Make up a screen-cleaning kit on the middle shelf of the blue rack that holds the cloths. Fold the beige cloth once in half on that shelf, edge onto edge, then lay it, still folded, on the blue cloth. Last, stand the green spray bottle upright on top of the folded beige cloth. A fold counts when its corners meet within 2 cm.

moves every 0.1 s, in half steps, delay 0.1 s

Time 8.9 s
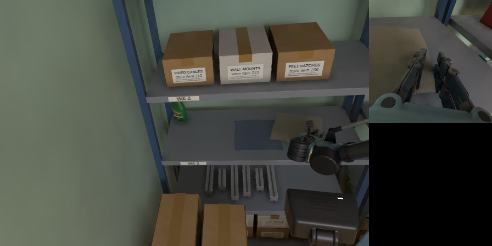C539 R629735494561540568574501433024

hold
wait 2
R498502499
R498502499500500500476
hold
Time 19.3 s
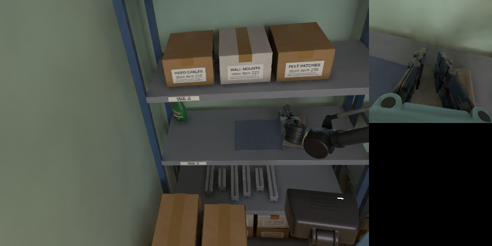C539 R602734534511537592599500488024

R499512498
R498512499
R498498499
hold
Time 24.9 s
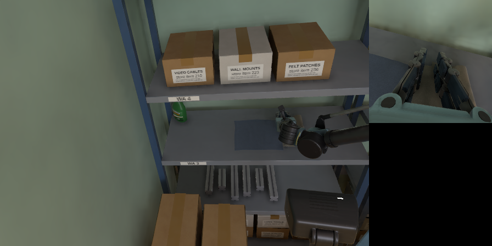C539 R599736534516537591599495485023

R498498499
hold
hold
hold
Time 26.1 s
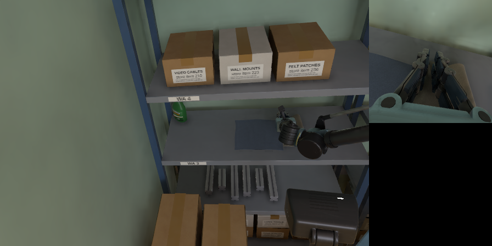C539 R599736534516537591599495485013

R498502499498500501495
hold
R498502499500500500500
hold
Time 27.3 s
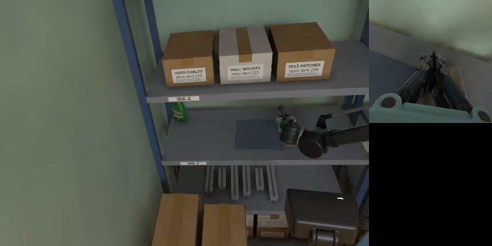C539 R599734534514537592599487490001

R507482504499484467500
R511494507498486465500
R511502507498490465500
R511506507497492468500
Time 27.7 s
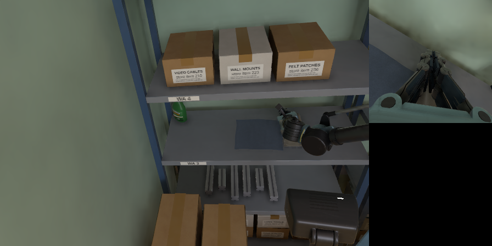C539 R601730535512535593594466501001

R506506505496494472500
R502506501496494480500
R496508499495496485500
R495510497497496488500
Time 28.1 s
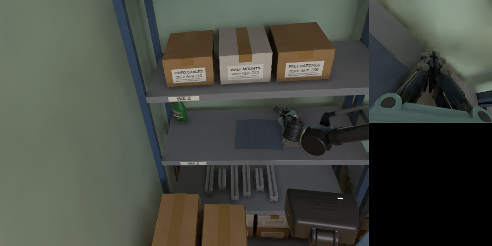C539 R602731536514535593586449506001

R493512496497496488500
R493512496497496488500
R493510496497496488500
R495506497
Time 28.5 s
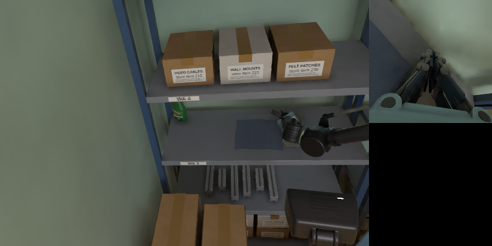C539 R602734536514536592581442510001

hold
hold
hold
R499498498500500500525
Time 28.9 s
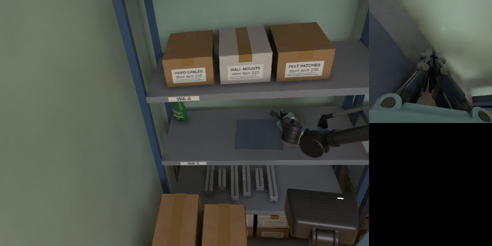C539 R601734536514536592579440511001

hold
hold
R498500499
hold
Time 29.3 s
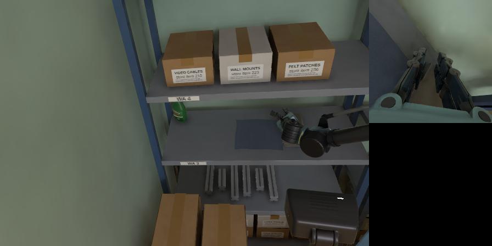C539 R601734536514536592579440511026

hold
R499490496502498501500
R501474489506498505500
R506458471507500510509
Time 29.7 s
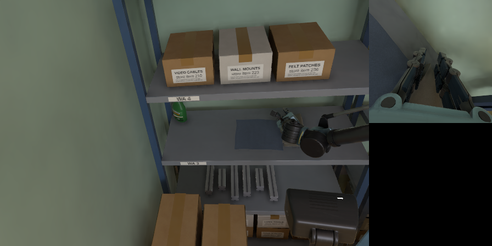C539 R601733535513535593580441511026

R511450447508506514500
R518452422505512517500
R522464406501516518500
R524472399499518517500
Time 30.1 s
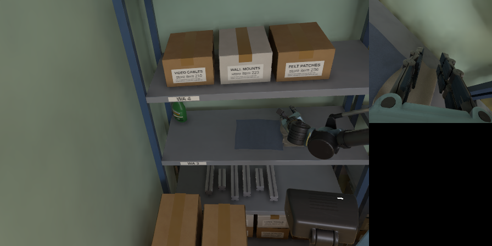C539 R604724524515533593586449505036

R524476399497518518500
R522478412498516515500
R517484432497514511500
R509490460498510507500
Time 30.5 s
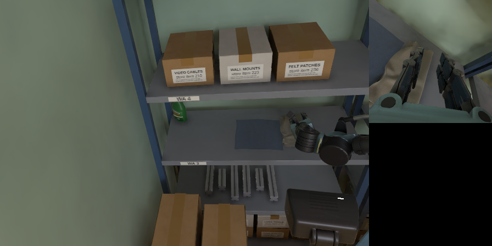C539 R609719505521536591591459495036

R503496480
hold
R498500499
hold
R497500503500500500503
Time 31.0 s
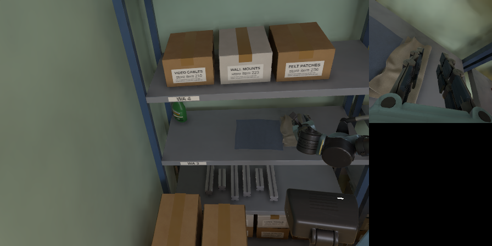C539 R610719502523538590592461493036

R494504516501502504500
R489510534503502510500
R482516560505504517500
R476520580507504525500
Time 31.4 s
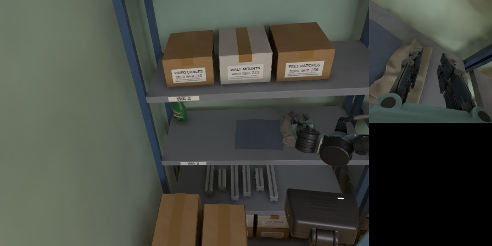C539 R609720505523538590593464492039

R472524594509506529500
R475526597509506529500
R475532593507506529500
R481536583504506526500
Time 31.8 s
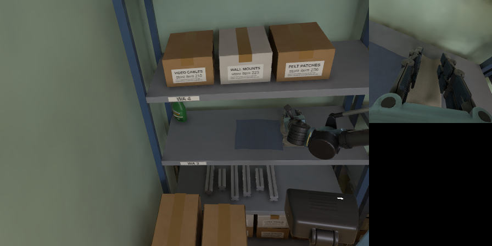C539 R605725523520536591597482486039

R488538560501504518500
R498536534497502511500
R501522512
R501510502499500502500
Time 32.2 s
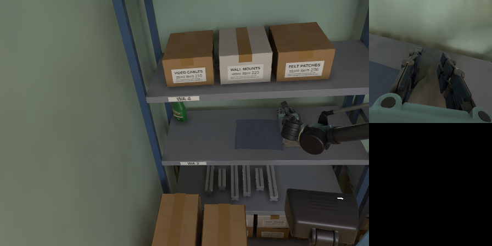C539 R603732536517538591598495483039

hold
hold
hold
R498502499
R498506499
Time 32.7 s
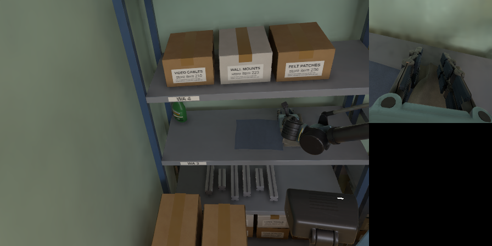C539 R603733536517539591598496483039

R498510499
R498510499
R498510499
R499512498
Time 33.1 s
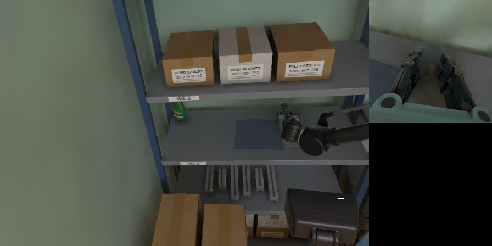C539 R603735536517539591598496483039

R499512498
R499498498
hold
hold
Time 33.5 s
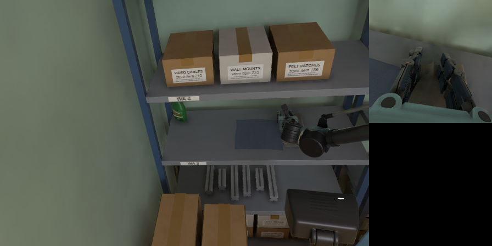C539 R603736536517538591598496483039

hold
hold
hold
R498502501
R498504501500500500461
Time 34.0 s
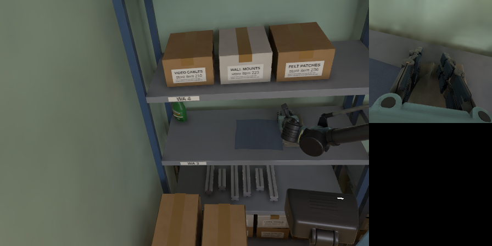C539 R603736536517539591598496483039

hold
hold
hold
R498502499
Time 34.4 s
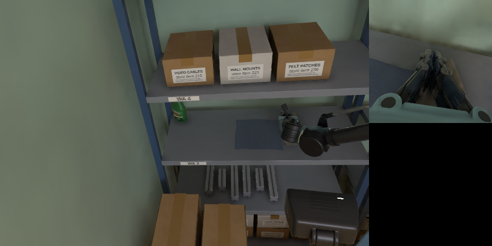C539 R603736536517538591598496483003

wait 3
R494484493502502501500
R488464489509502503500
R482446482513500502500
R476438482515496502500
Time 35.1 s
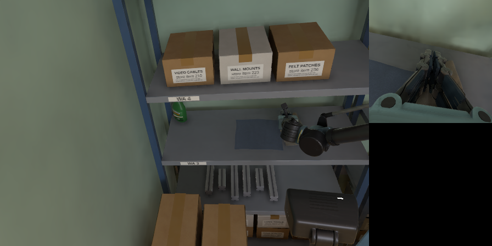C539 R602733535518537591598498482003

R468436476515488502500
R459440475513482500500
R450452473510476499500
R440466474508474500500
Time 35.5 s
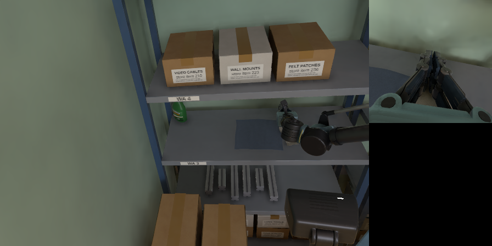C539 R597721531511528595599500488003

R436482475506474500500
R433494478502472501500
R431498479500472500500
R431500479500472500500
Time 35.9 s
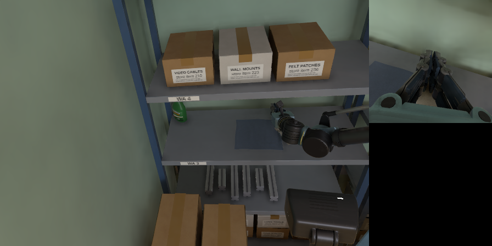C539 R585716527495525597600500505003

R429500479500472500500
R431500479500472500500
R431498477500472500500
R431500479500472500500
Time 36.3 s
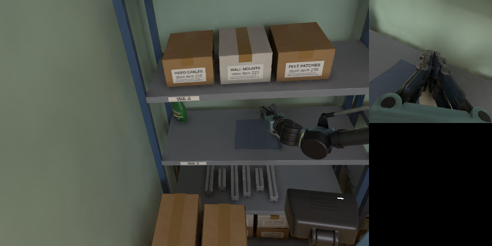C539 R571716523477525594597500523003

R434506480500472500500
R440512482498472501500
R449520484496474499500
R459528487495476497500
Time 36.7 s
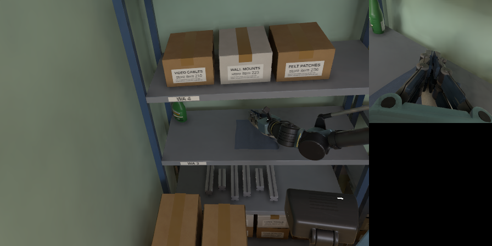C539 R558717519461525588591500541003

R463534488495476497500
R466538489493478496500
R468542491490482495500
R471542492489488493500
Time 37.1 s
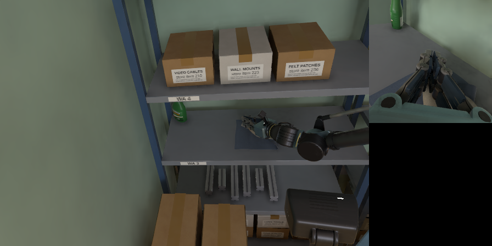C539 R551724517448529580584500554003

R472540491489492493500
R475534493491494492500
R486522494494496495500
hold
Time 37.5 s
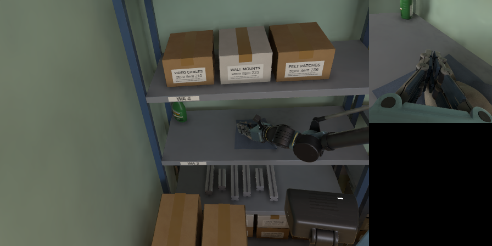C539 R546732515444536575580500560003

hold
R498500499
hold
hold
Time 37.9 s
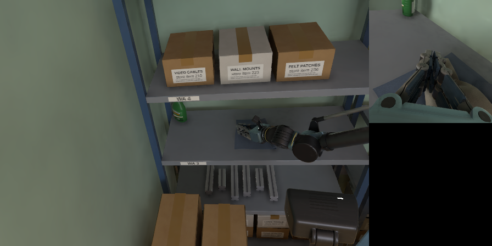C539 R545733515444538574580500560003

R507484496502502501500
R519468492503506503500
R530456489505510503500
R534452488507512504500
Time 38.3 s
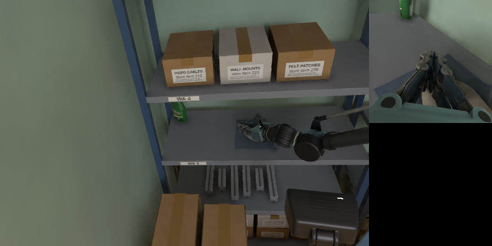C539 R548729515446536576581501558003

R536450487507512504500
R538450487507512504500
R540454486507514504500
R540460486507514504500
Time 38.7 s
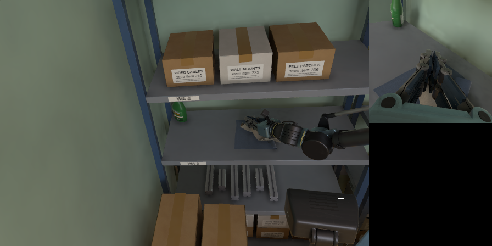C539 R556719512451531582586500551003

R542464486507514502500
R542468488507514502500
R544472487507514502500
R546474486507514502500
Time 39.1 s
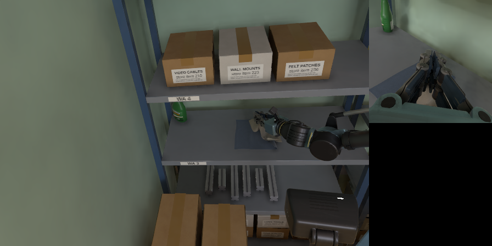C539 R564712510459526587590500543003

R546476486505514503500
R544478487505514503500
R542482488505512503500
R542486488504512501500
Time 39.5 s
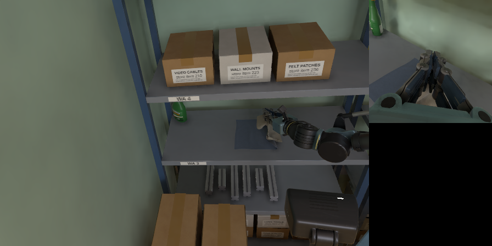C539 R574707508466523591594500534003

R542488488504512501500
R540488488504512501500
R538490489504512501500
R535490492504510501500
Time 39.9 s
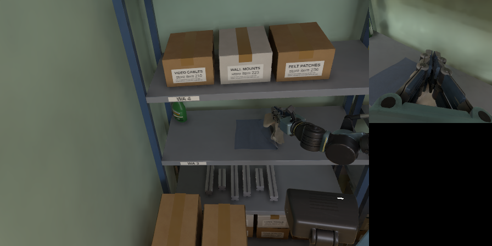C539 R583705505473520594596500528003

R523494493
R508496498502504501500
R498500499
hold
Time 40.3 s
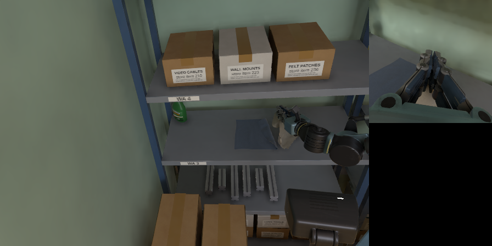C539 R587704504477517596597500524003

hold
hold
hold
hold
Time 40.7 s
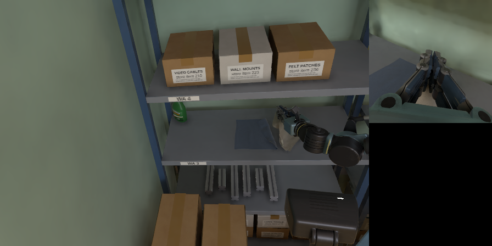C539 R587704504477517596597500523003

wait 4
R516494497
R532490497502500499500
R548486494504500499500
R548486494
R553486495504502501500
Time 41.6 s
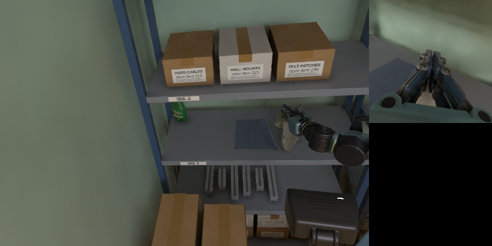C539 R592702504477517596597500524003

R553486497
R555490496
R555492496502502499500
R554494499502504499500
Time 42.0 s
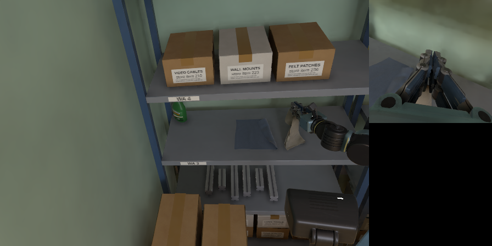C539 R604700504477515596597500523003

R554496499
R554498499
R554498499500504500500
R554496499
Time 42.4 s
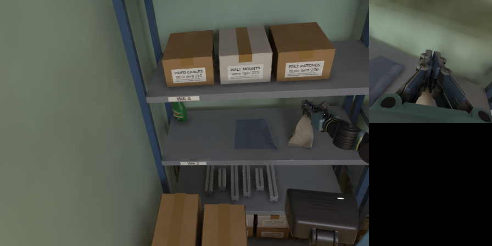C539 R615699504478514597598500522003

R554496499
R550496500
R544498500502504499500
R525498499
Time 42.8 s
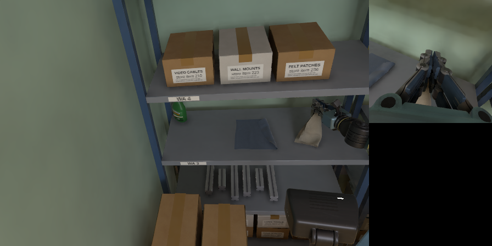C539 R626698504479514597598500521003

R508500498500502500500
R498500499
hold
hold
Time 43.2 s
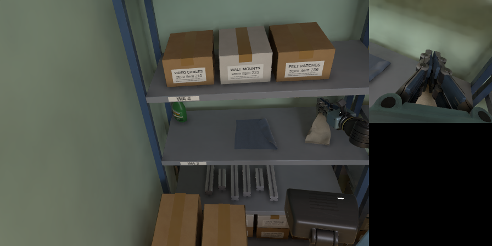C539 R630698504481514597598500520003

hold
hold
hold
hold
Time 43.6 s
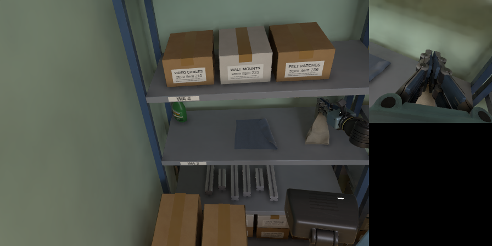C539 R630698504481514597598500520003

hold
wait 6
R490512507498500499500
R482526516496502499500
R474540524493502498500
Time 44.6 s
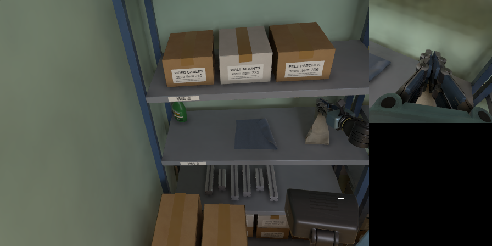C539 R629700505480515597598500520003

R470546526491502498500
R469548528491502498500
R467546529491502498500
R468546526489502497500
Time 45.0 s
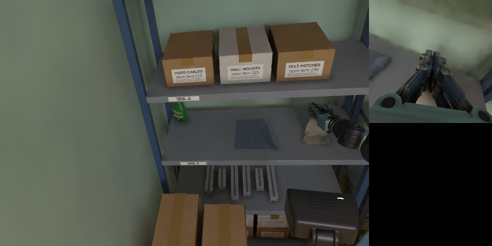C539 R624709511482519596598500518003

R466548527489500497500
R466548525489500499500
R466546527489500499500
R468544524489500497500
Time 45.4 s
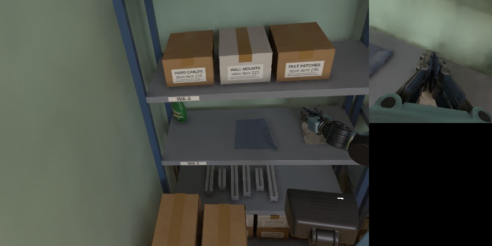C539 R617719516483526595598500518003

R471544523489498497500
R472540519489496497500
R475536516489496499500
R477532513491496498500
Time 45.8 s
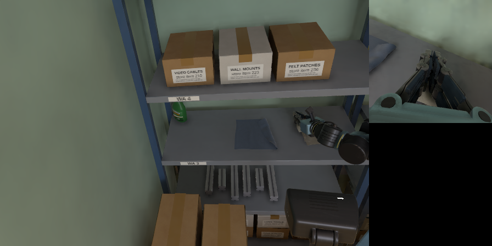C539 R612728521482533593598500520003

R481530512493496498527
R487518506
hold
R497500497498500501500
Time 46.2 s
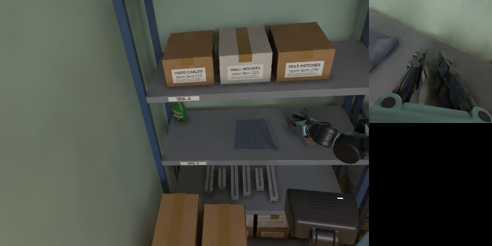C539 R609733524480537591598500522030

hold
hold
R499496496
R498480492502502499500
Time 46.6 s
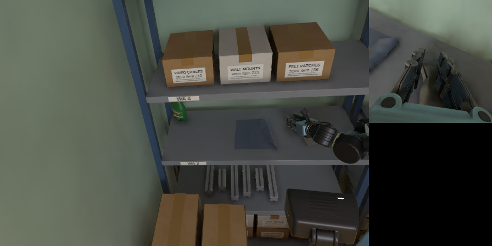C539 R609733523480537591598500522030

R495464483504504499470
R478452463505508494500
R462452442503510489500
R444460425501510483500
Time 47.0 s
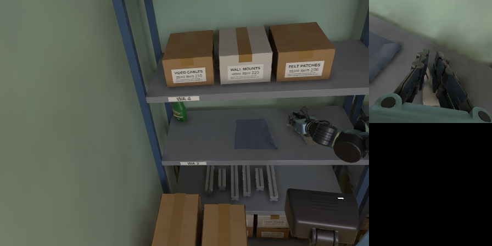C539 R607726518484536592598498518003

R436472417500510477500
R431480414498510478500
R432484420498510478500
R446486437497508482500
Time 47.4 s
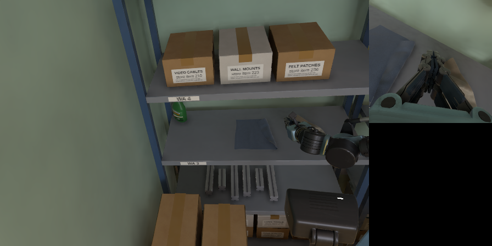C539 R595720502496538592598484511000

R461490453498506486500
R478496475
hold
R498500499
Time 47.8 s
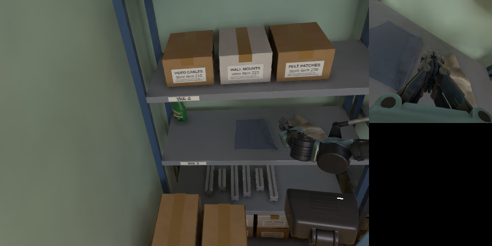C539 R588718494502539592597476508000

hold
hold
R482506497499504504500
R463512494500508513500
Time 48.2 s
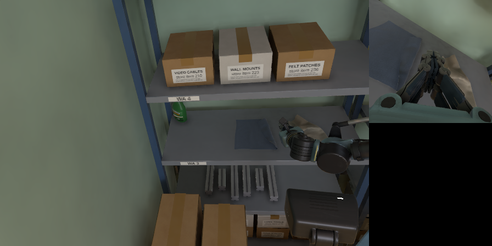C539 R588718494502539592597476508000

R439520491500512521500
R426526489499516525500
R425532487499516525500
R437536492500514523500
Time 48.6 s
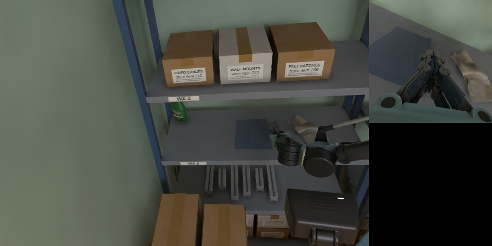C539 R576723492505540592600491499000

R463544496500508515500
R486550502
R514540506
R529526512498500501500
